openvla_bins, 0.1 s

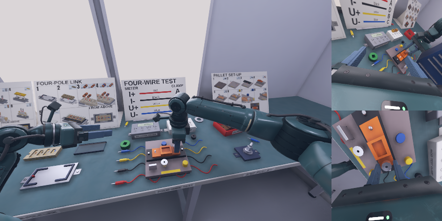R 46 152 506, -1 85 52, 0 -52 85, 35. L -242 74 444, 67 3 74, 74 7 -67, 110. Base. Camera 456, 0 -86 -51

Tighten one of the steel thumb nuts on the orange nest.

128 128 128 128 94 107 82 128 128 128 128 128 128 255 128 128 128
